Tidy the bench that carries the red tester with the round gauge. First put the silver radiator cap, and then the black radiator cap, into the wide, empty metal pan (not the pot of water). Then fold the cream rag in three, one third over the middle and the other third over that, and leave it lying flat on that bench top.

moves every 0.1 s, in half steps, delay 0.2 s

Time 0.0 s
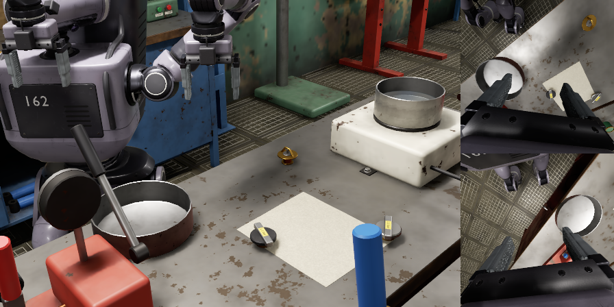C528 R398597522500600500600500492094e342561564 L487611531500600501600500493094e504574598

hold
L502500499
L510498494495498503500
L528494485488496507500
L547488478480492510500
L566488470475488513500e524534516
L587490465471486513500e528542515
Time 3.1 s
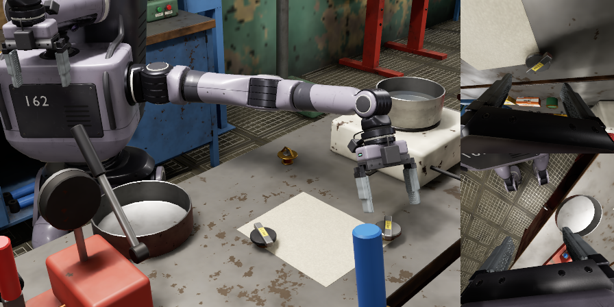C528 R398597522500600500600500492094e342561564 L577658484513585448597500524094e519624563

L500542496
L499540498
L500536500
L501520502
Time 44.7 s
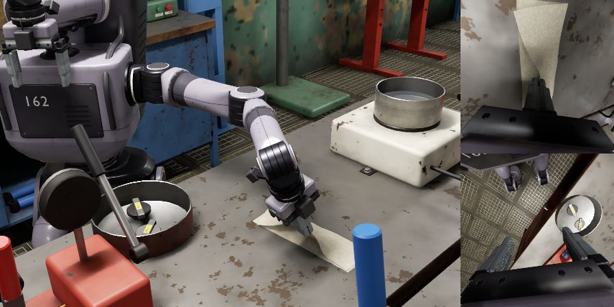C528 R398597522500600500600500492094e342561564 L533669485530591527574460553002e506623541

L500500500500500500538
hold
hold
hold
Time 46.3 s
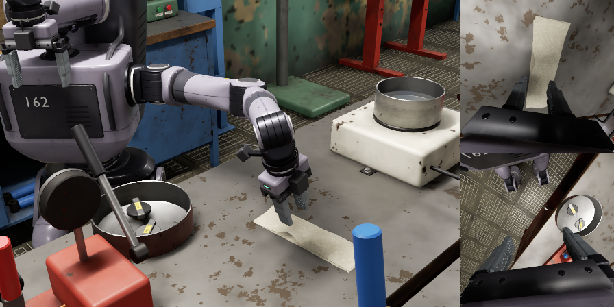C528 R398597522500600500600500492094e342561564 L526652484518597516571476566040e510616547

L480436540486500516500e525468555
L487466525494500509500e512480528
L495490508e503494508
L500500500501500502500
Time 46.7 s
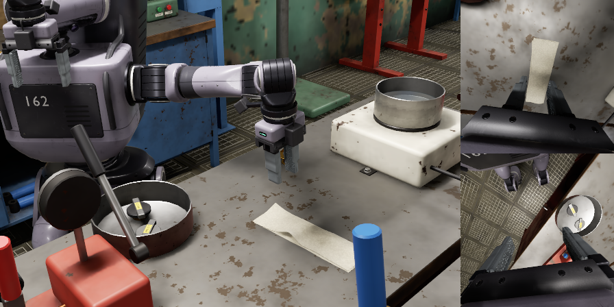C528 R398597523500600500600500492094e342561564 L521637493505600503573494568040e515611558

hold
hold
hold
hold
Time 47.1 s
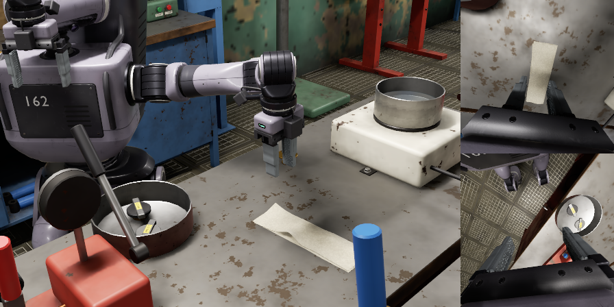C528 R398597522500600500600500492094e342561564 L521637494504600504573494568040e515611558

hold
hold
hold
hold
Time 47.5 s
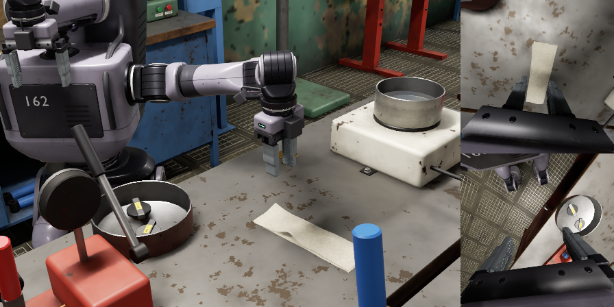C528 R398597522500600500600500492094e342561564 L521637494504600504573494568040e515611558

hold
hold
hold
hold
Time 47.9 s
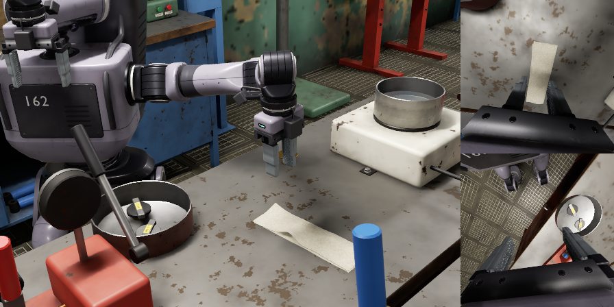C528 R398597522500600500600500492094e342561564 L521637494504600504573494568040e515611558

hold
hold
hold
hold
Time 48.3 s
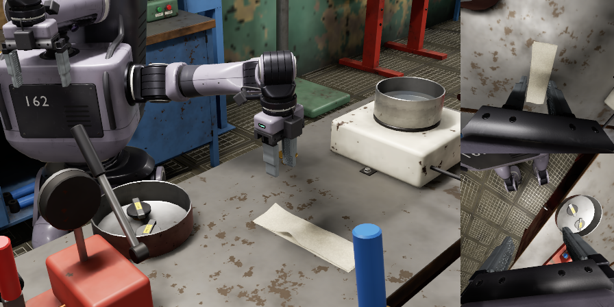C528 R398597522500600500600500492094e342561564 L521637494504600504573494568040e515611558

done
